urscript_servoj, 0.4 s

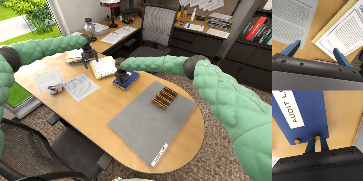R joints 76 6 -103 65 -98 71 94, 860 138 49, 0 0 -100, -52 -85 0, 17. L joints 82 37 -101 58 92 -73 -100, 993 407 152, 0 0 -100, 85 -52 0, 110. Torso joints 762. Base. Head 2 48. Camera 148 8 783, 66 2 -75, 3 -100 0
servoj([1.3217, 0.1046, -1.7984, 1.1353, -1.7103, 1.2326, 1.6329]) # right
rq_move(216) # right
servoj([1.4390, 0.6521, -1.7548, 1.0174, 1.6122, -1.2794, -1.7488]) # left
rq_move(0) # left
set_torso([0.762])
set_base([0.000, 0.000, 0.0000])
set_head([0.0315, 0.8360])

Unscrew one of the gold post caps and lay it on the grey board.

servoj([1.3332, 0.1014, -1.8192, 1.1332, -1.6894, 1.2194, 0.7532]) # right
rq_move(231) # right
set_head([0.0315, 0.8344])
